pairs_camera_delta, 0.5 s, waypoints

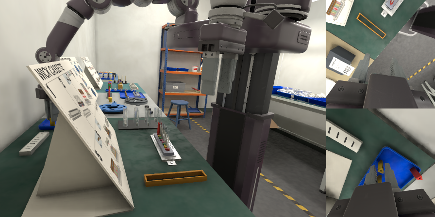R -419 33 742, -6 97 24, -83 -18 52, 22. L 115 -44 418, -6 97 24, 76 -11 64, 50. Base. Camera 284, 6 -97 -24

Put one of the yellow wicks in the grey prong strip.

R: position x=+0 y=+0 z=+0 rotation rx=+0.2 ry=-0.1 rz=+0.3 grip=-10 | L: position x=+0 y=+0 z=+0 | base forward=+0 left=+0 turn_left=+0.0
